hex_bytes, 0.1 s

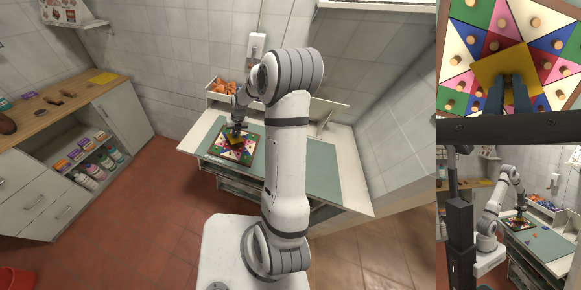R 98 590 570, 0 100 1, 100 0 4, 10. Base. Camera 662, 0 76 65, 100 0 0

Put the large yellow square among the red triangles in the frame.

7EA8068198007FE7F2FF0800800800
